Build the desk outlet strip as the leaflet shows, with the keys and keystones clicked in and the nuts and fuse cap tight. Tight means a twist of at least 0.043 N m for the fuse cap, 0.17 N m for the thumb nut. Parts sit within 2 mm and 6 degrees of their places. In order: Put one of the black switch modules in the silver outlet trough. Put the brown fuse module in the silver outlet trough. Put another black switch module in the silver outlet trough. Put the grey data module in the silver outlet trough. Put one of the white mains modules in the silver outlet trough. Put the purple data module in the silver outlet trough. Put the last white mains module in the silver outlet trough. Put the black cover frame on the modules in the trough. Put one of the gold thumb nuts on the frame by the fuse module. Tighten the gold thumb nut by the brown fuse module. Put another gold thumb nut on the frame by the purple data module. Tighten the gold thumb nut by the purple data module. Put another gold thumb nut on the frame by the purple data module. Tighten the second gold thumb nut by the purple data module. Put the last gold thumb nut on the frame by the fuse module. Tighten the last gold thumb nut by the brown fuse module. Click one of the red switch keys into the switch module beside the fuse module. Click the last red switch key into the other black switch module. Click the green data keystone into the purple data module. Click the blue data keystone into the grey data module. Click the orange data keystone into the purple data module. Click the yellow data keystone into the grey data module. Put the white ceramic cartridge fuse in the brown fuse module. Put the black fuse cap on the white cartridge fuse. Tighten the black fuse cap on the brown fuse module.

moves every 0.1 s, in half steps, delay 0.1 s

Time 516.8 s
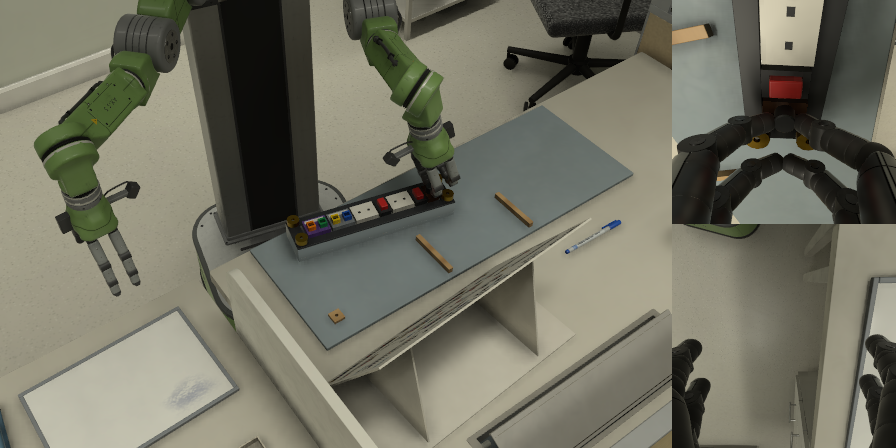C548 R394757468500600500559500420126t518426647i518574647m482574647r482426647e412698543 L545761516525597504482500598013t519515646i518485646m482493644r482506644e512714589

L502500498500528498500t499502501i500497501m500493502r500507502
L502500509500448498500t500503500i500497500m500493501r500507501
L499498512500396500500i500498500m500496501r500504501
L495498513500382500500t500496500i500504500m500500501r500500501e510466455
L493498513500384500500t500495499i500506498m500504499r500497500
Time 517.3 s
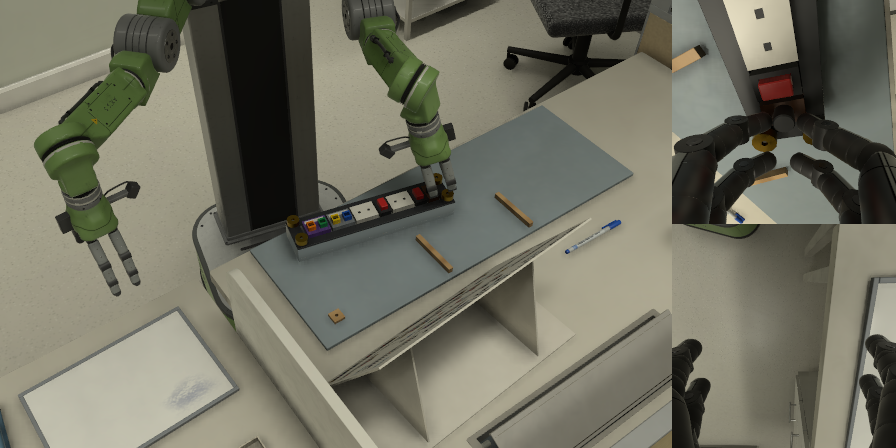C548 R394757468500600500560500420126t518426647i518574647m482574647r482426647e412698543 L545761516525597506475500597020t519518647i518482647m482486646r482514646e513712587

L493498511500404500500t500498500i500503500m500501501r500499501
L499498506500474500500t500497499i500504499m500502499r500498499
L504500499500552500500t500493498i500509497m500507498r500494498
L506500493500604500500t500489496i500515494m500513495r500488495
L506500491500620500500t500491496i500512495m500509496r500491496
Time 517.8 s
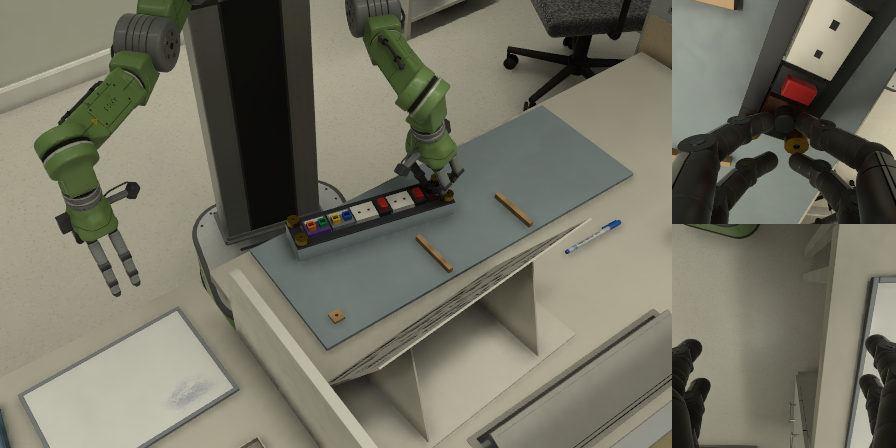C548 R394757468500600500560500420126t518426647i518574647m482574647r482426647e412697543 L544761518521597515444500583014t519515647i518485647m482491645r482510645e513710584

L505498489498616500500t500498499i500504499m500498500r500501500
Re500498498 L502498490500604500500t499502500i500499500m500493502r500506502e494536536
L503498495500566500500t499503500i500498500m500493502r500507502
L502500498t499503500i500497500m500494502r500506502
Lm500496501
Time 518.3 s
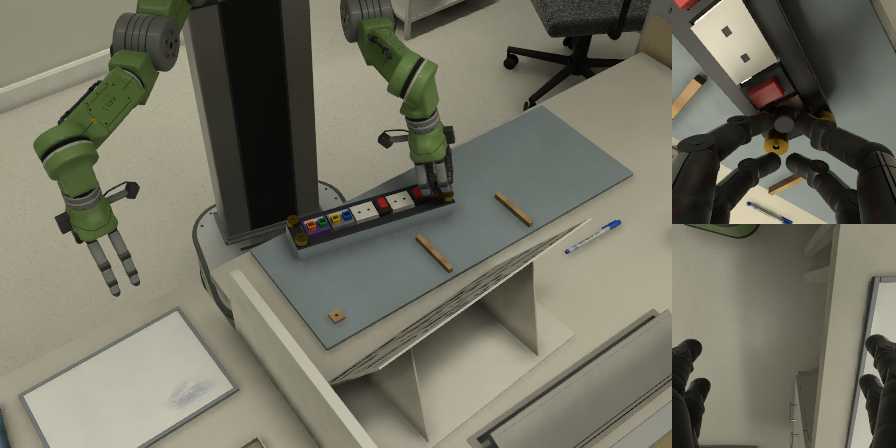C548 R394757468500600500559500420126t518426647i518574647m482574647r482426647e412697543 L545761515525597494522500597017t519516646i518483647m482488646r482512646e512717591

Lt500501500i500499500
L500500502500492500500t500499500m500497500r500502500
L500500508500458500500i500501500r500502500
L499498512500418500500m500498500r500502500
L497498514500390498500
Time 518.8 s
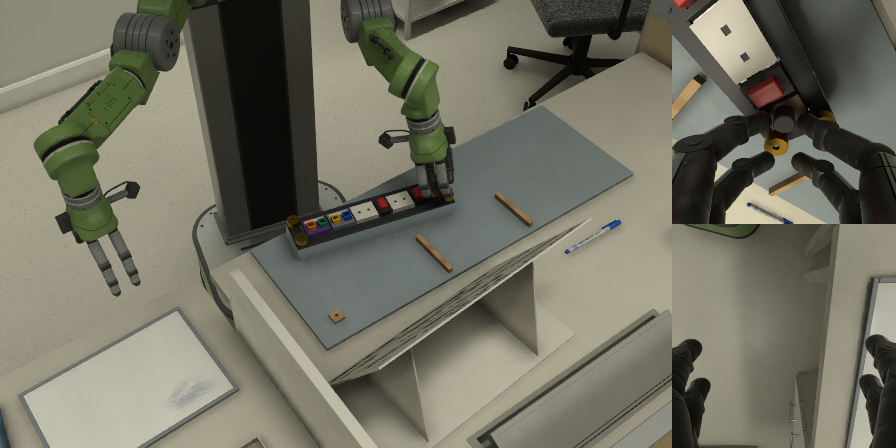C548 R394757468500600500560500420126t518426647i518574647m482574647r482426647e412697543 L545761515525597499503500600019t518517646i518482647m482484646r482515646e512714589

L495498513500380498500t500498500i500504499m500502500r500498500
L495500513500382500500
L495498511498400500500t500495499i500509497m500508498r500492498
L499498506498476500500t500491496i500514494m500512495r500488495
L505498497500556500500t500490496i500515494m500513495r500487495
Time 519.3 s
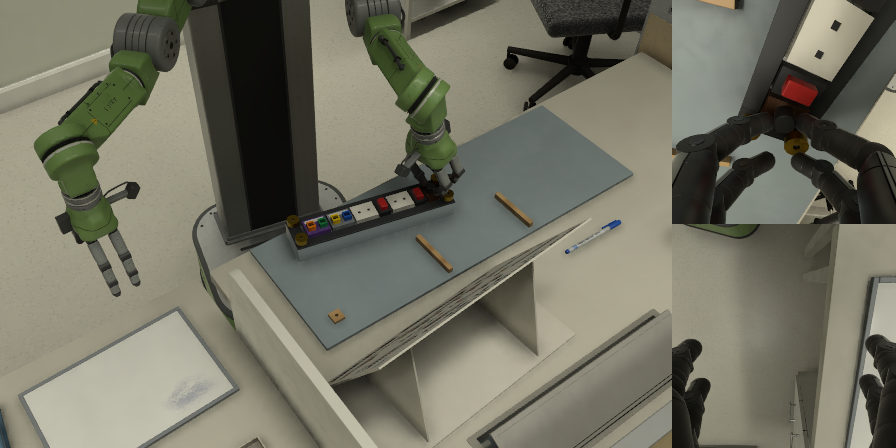C548 R394758468500600500560500420126t518426647i518574647m482574647r482426647e412697543 L544761518517597520425500566015t518516647i518485647m482486646r482513646e514706581

L506498493500606500500t500489496i500515494m500510496r500490496
L505498489500620500500t500492497i500511496m500505498r500495498
L503498488500618500500t500498499i500504499m500501500r500499500
L502498490500600500500t499501500i500499500m500499500r500501500
L504498501500526500500t499502500m500498500r500502500
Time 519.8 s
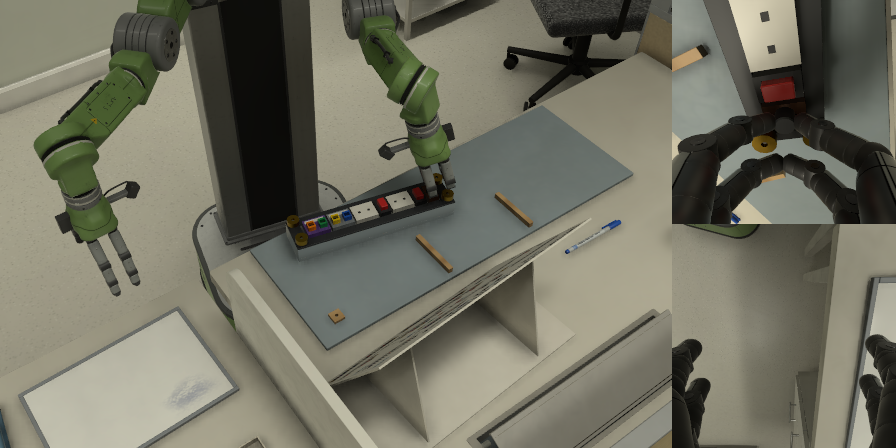C548 R394757468500600500559500420126t518426647i518574647m482574647r482426647e412697543 L545761516526597502493500600013t519514646i518486646m482493643r482506643e512713588

L502500509500444500500r500502500
L499500512500394500500m500499500e507478461
L497500514500380500500t500498500m500496503r500505503e510476455
L495500513500382500500i500504499m500497502r500502502
L493498511500400500500t500494498i500509497m500503499r500496499
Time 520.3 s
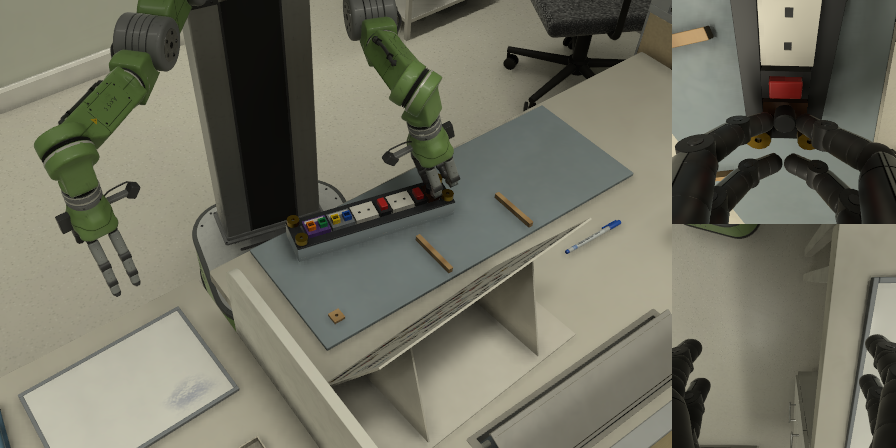C548 R394757468500600500559500420126t518426647i518574647m482574647r482426647e412696543 L545761518522597514445500583016t518516646i518484647m482490645r482510645e514709582

L497498505500474500500t500491496i500515494m500511495r500489495
L505498497500556500500t500490496r500489495
L506498493498606500500t500490496i500515494m500509497r500491496
L504498491498620500500t500492497i500511496m500506498r500494498
L502498490500618500500t500498499i500504499m500502499r500498499
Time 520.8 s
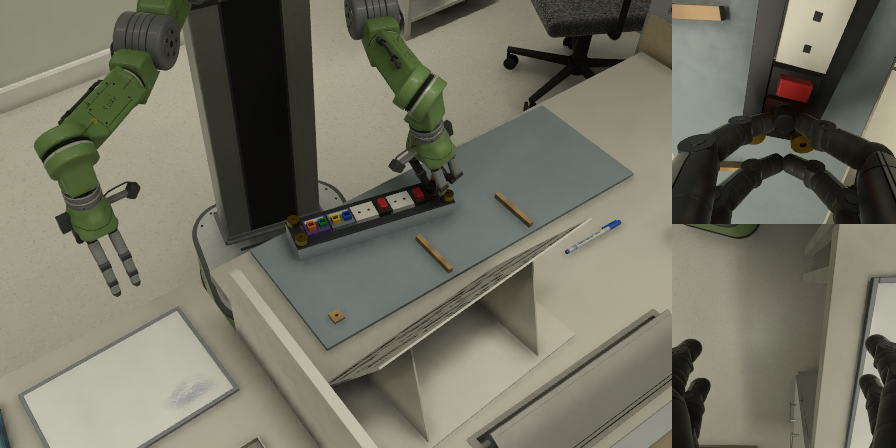C548 R394757468500600500559500420126t518426647i518574647m482574647r482426647e412696543 L545761517524597510462500593013t519514646i518486646m482494643r482506643e513713587

L502498490500600500500t500501500i500499500m500499500r500501500
L502498498500526498500t499502500m500498500r500502500
L500500508500446500500r500501500e505494479
L499500514500394500500
L497500514500380500500t500498501m500495503r500505503
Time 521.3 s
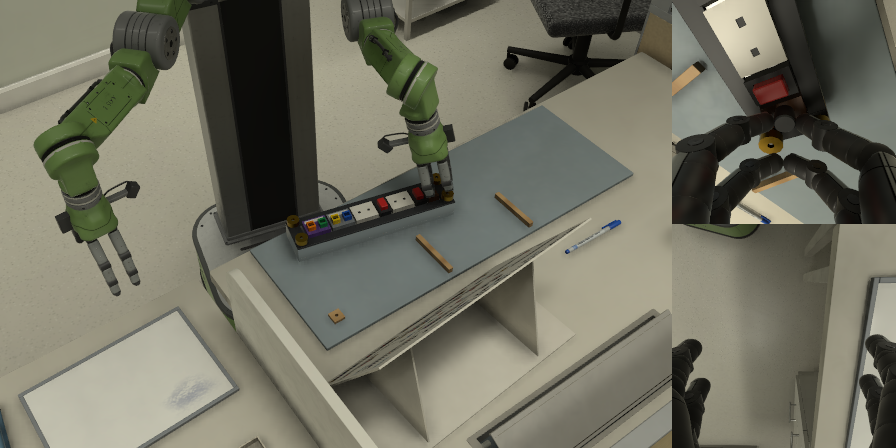C548 R394757468500600500559500420126t518426647i518574647m482574647r482426647e412697543 L545761516525597504485500599017t518517646i518484646m482492644r482508644e513714586

L493498513500382500500t500499500i500503499m500497502r500503502
L493498511500400500500t501495498i500508497m500503499r500497499
L499498506500474500500t501492496i500514495m500511495r500489495
L504498499500556500500t500491496i500514494m500512494r500488494
L506498493500606500500t500491497i500514495m500509497
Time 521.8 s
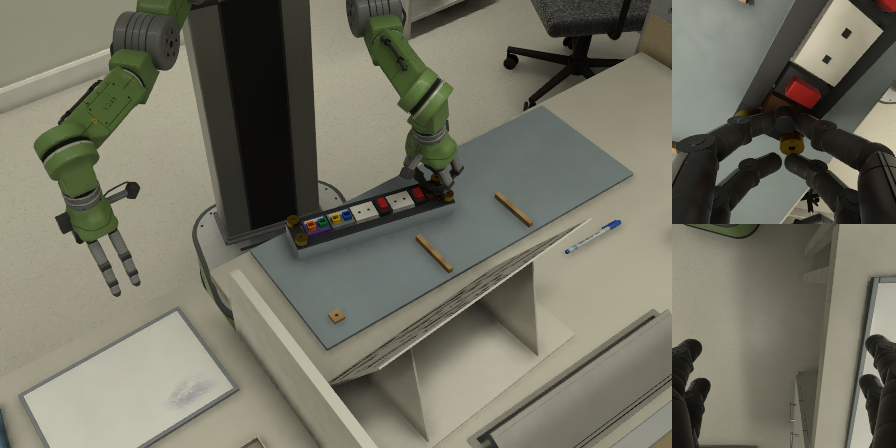C548 R394758468500600500560500420126t518426647i518574647m482574647r482426647e412697543 L544761518518596519429500570013t519515646i518486646m482493644r482506644e514708582

L506498491500620500500t500493498i500510497m500506498r500494498
L503498488500620500500t500498500i500504499m500502500r500498500
Re500498498 L502500490500602500500t500501500i500499500m500499500r500501500e494538534
L502500498500526500500t499502500r500501500
L502500509500444500500m500499499
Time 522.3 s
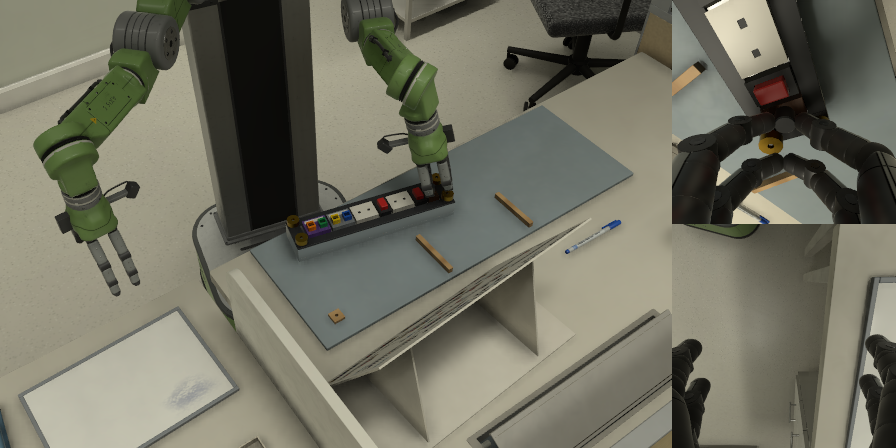C548 R394758468500600500559500420126t518426647i518574647m482574647r482426647e412696543 L545761515526597497514500599015t519516646i518485646m482493644r482507644e512717590

L497498512500394500500
L495500515500380500500t500498500i500502500m500495502r500505502
L493498515500380500500t500496500i500499500m500495503
L495498513500400500500i500499500
L499498504500476500500t500498499i500505498m500502499r500497499
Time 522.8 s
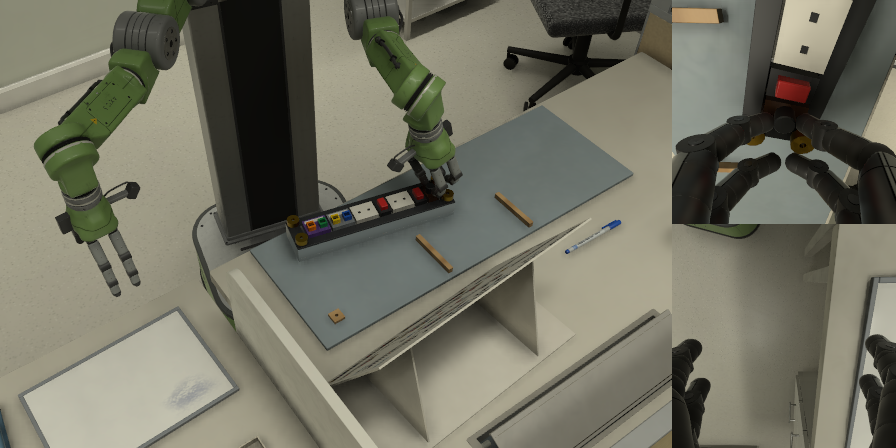C548 R394758468500600500560500420126t518426647i518574647m482574647r482426647e412696543 L544761518518597519430500571016t518515646i518483647m482488646r482511646e514706581

Re500498498 L505498497498556500500t500496498i500513496m500509497r500490497e494530517
L506500491498606500500t500492496i500516494m500513494r500486494
L506498491500620500500t500493497i500511496m500508497r500492497
L502498490500618500500t500498499i500502499m500499500r500501500
L502498490500600500500t500501500i500498500m500495501r500505501
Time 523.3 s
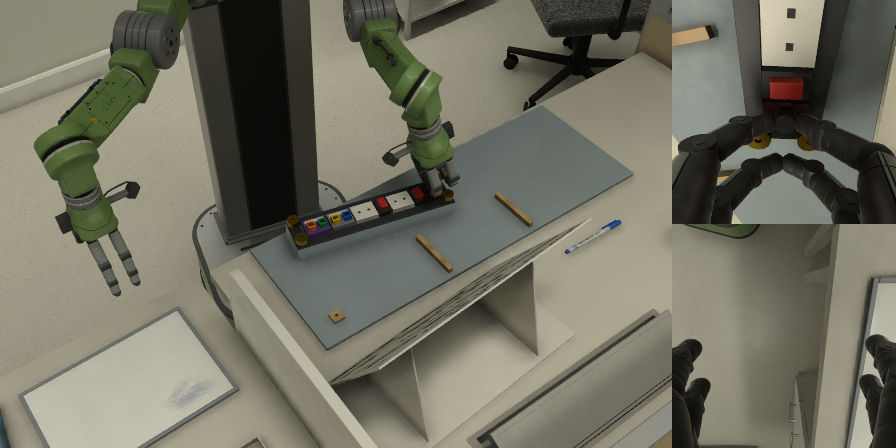C548 R394757468500600500560500420126t518426647i518574647m482574647r482426647e412696543 L545761516525597507473500596013t519515646i518486646m482493644r482505644e513713586

Re500508498 L500500498500526498500t500502500i500497500m500495501r500506501
L500500508500444500500m500496501
L497500514500394500500
L497498514500380500500t500499501i500502501m500498502r500502502
L495498513500382500500t500497501i500504501e512460458
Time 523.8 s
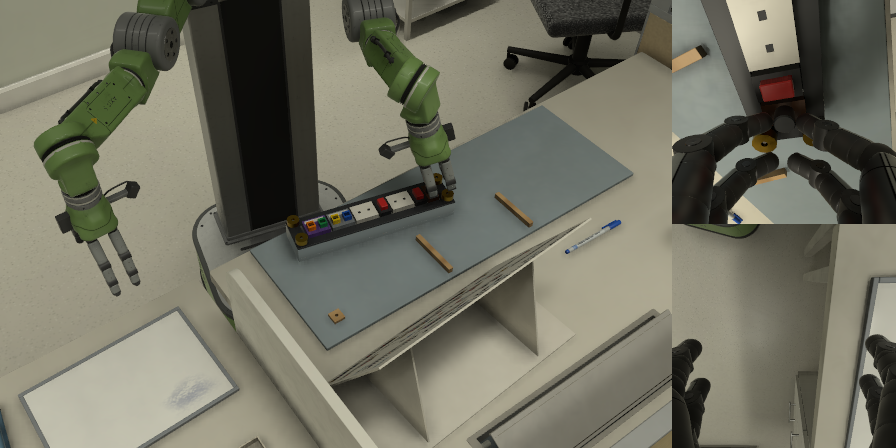C548 R394757468500600500560500420126t518426647i518574647m482574647r482426647e412697543 L545761517524597510464500593018t519517646i518483646m482488645r482512645e513710584

Re500498500 L493498511500400500500t500496501i500504500r500501501e511466468
L499498506500474500500t500498499i500503498m500503499r500497499e502492490
L505500497500556500500t500495497i500509496m500509496r500491496
L506500493498606500500t500492495i500513494m500513494r500488494
L505498489498620500500t500494498i500509497m500508497r500493497
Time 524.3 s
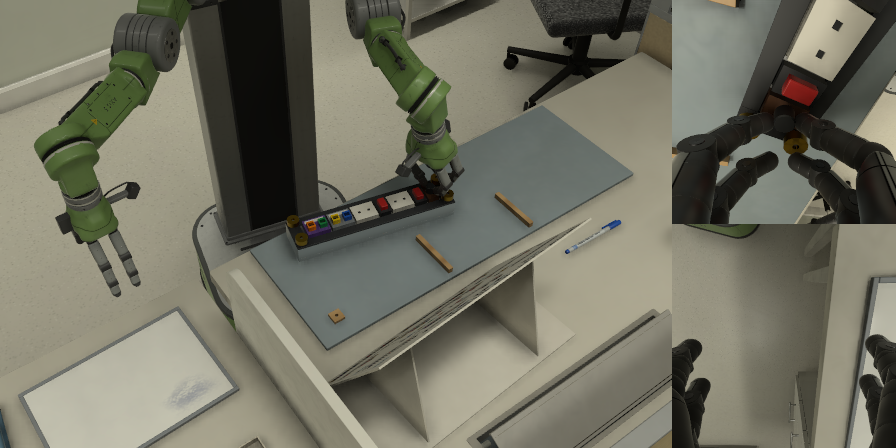C548 R394757468500600500560500420126t518426647i518574647m482574647r482426647e412697543 L544761518521597515443500582014t519515646i518485646m482492645r482508645e513711584

L502498490500618500500t500498500i500502499m500498501r500502501
L502498490500608500500t500501501i500498500m500494502r500506502
L503498495500568498500t499502501m500493502r500506502
L502500498500528500500t499503500i500498500r500506501
Lm500496501
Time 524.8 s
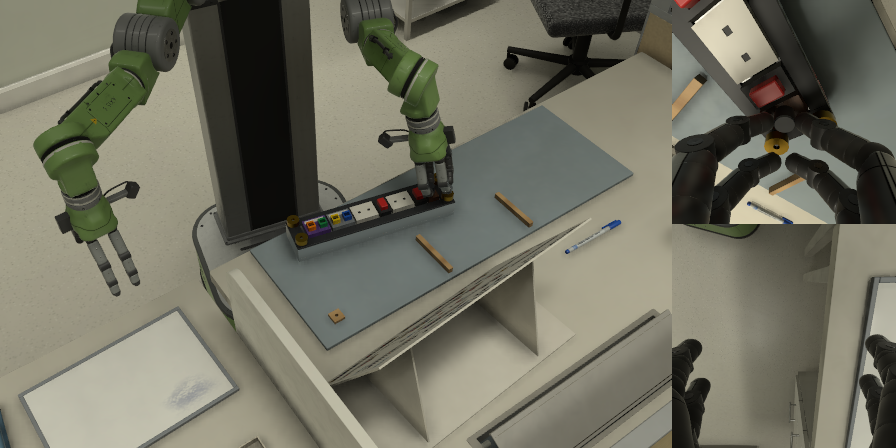C548 R394757468500600500559500420126t518426647i518574647m482574647r482426647e412697543 L545761515526597494522500597017t519516647i518483646m482488646r482511645e512717591

Lt500501500i500499500
Lm500497500r500503500
Lt500497500i500502500m500502500r500499501
Lt500494500i500504500m500504500r500497501
L500498502r500497501
Lt500499500i500499500m500504500r500495500
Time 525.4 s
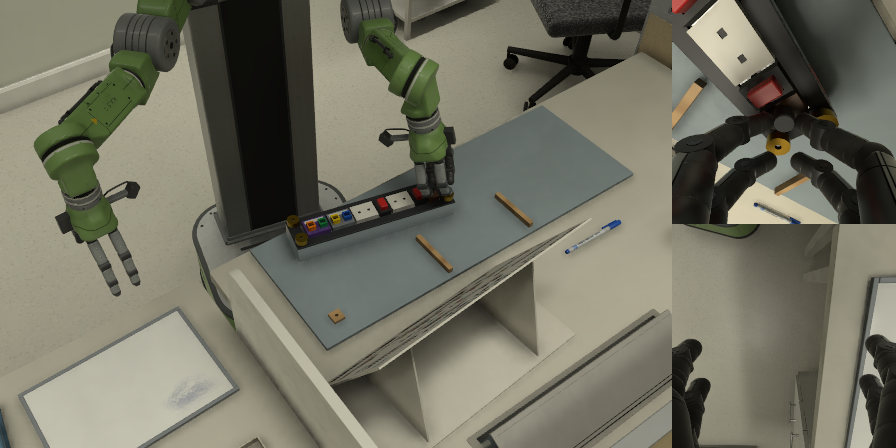C548 R394757468500600500560500420126t518426647i518574647m482574647r482426647e412697543 L545761514525597494523500597015t519515647i518484647m482488646r482512647e512717591

Lm500504500r500495500
L500500502m500504500r500495500
Li500501500m500504500r500495500
Lm500504500r500495500
L500498502500502498500t500494498i500507498m500505498r500494497
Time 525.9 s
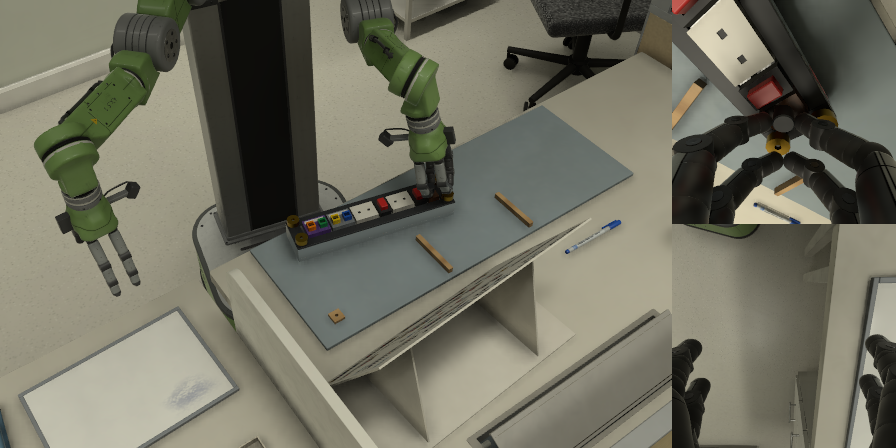C548 R394757468500600500560500420126t518426647i518574647m482574647r482426647e412697543 L545761514525597494523500597017t519515647i518483647m482493647r482507647e512717591

L500498500500510498500t500486495i500518493m500516492r500484491
L498500500500520500500t500480490i500527486m500525484r500475483
L498500498498526500500t500479489i500528485m500526483r500474483
L498498500498526500500t500479489i500528485m500527484r500474484
L500498500500516500500i500528486
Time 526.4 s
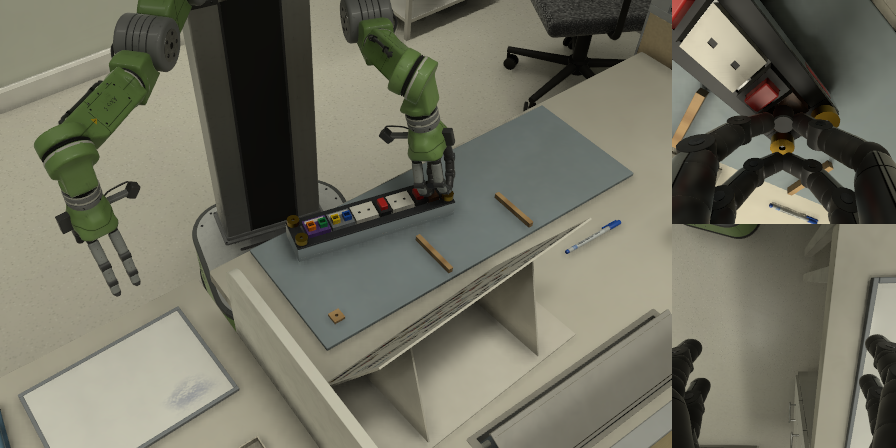C548 R394757468500600500560500420126t518426647i518574647m482574647r482426647e412697543 L545761514525596490538500592012t519513646i518485646m482495645r482504645e511718593

Lt499480490
Lm500526484
hold
Lt500484493i500522490m500520489r500480489
Lt500495498i500508497m500507497r500493497
L500496502t500501500i500499500m500499500r500501500
Lt500501500i500499500m500499500r500501500
L500490502t500501500i500498500m500499500r500501500
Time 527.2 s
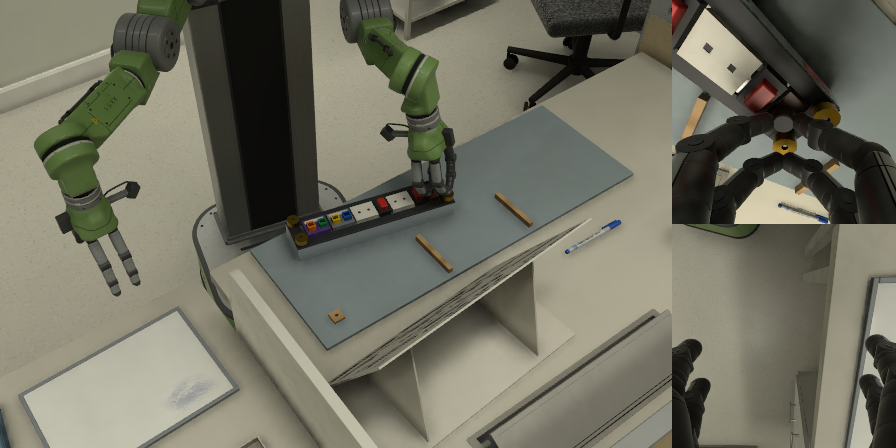C548 R394757468500600500559500420126t518426647i518574647m482574647r482426647e412697543 L545761514524596490541500591015t519515647i518483646m482493646r482506646e511718593

L500468502t500502500i500498500m500498500r500502500e501496494
L500440500500502502500t500501499r500501499e506488483
L502406500505500513500t500507500i500493500m500489500r500511500
L504384501511500525500t500512500i500488500m500483501r500518501
L504394501511500523500t500517500i500483500m500478500r500523501
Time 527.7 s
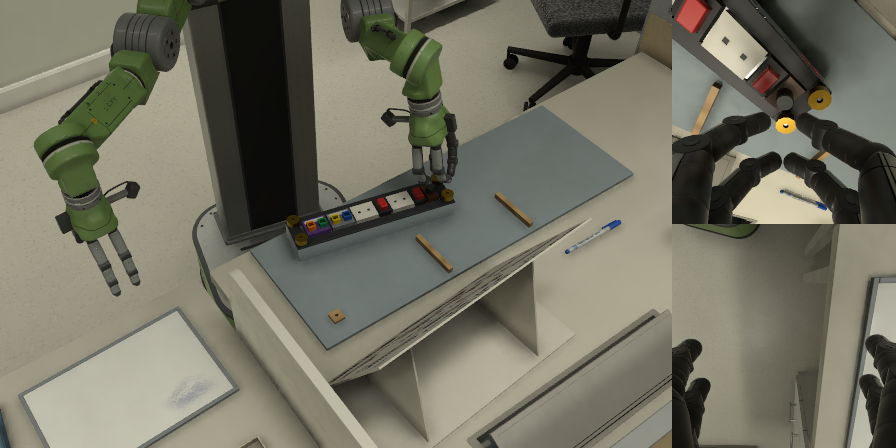C548 R394757468500600500559500420126t518426647i518574647m482574647r482426647e412697543 L545746514519598491541501591024t519519646i518479646m482487646r482512646e514710587

L504420501509500516500t500518500i500481500m500478500r500523500
L502458502506500510500t500511500i500488500m500485500r500516500
Li500495500
hold
Li500501500
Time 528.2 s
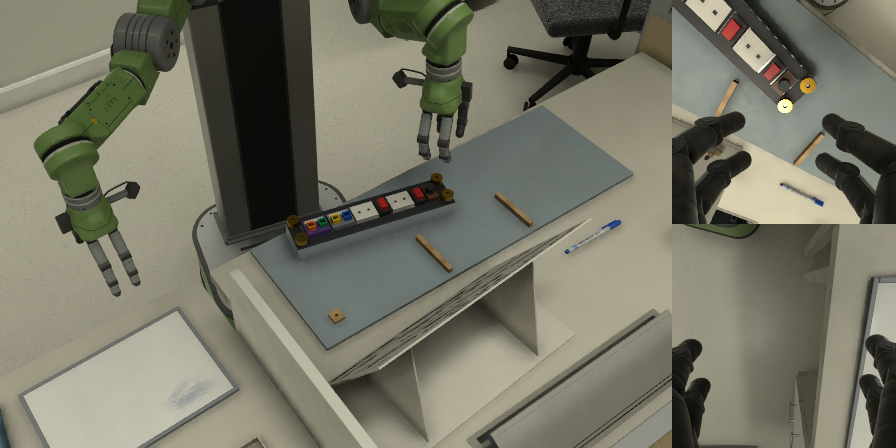C548 R394757468500600500560500420126t518426647i518574647m482574647r482426647e412697543 L545733514508600496541500591061t519538647i518461647m482463647r482537646e516700583

Lm500499500
hold
hold
hold
hold
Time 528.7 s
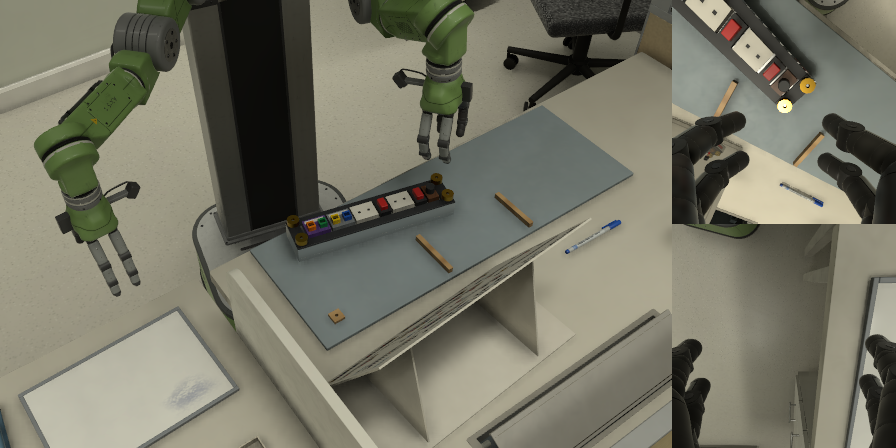C548 R394757468500600500560500420126t518426647i518574647m482574647r482426647e412697543 L545733514508600496541500591061t519538647i518461647m482462647r482538646e516700583

hold
hold
hold
hold
hold
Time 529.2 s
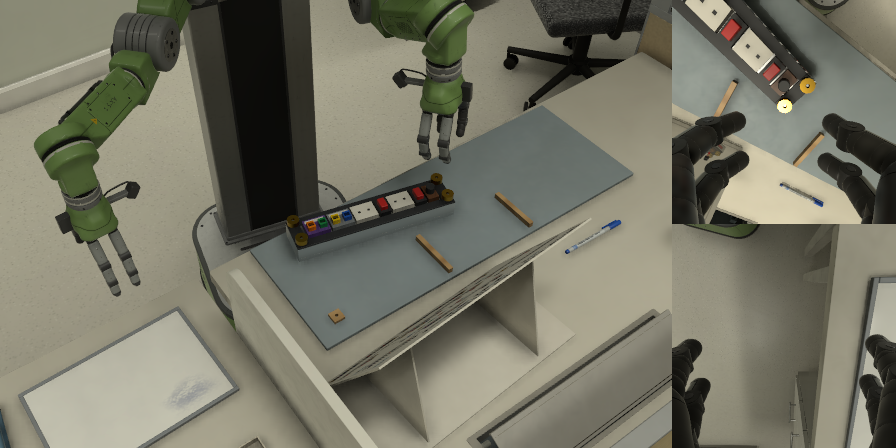C548 R394757468500600500560500420126t518426647i518574647m482574647r482426647e412697543 L545733514508600496541500591061t519538647i518461647m482462647r482538646e516700583

done
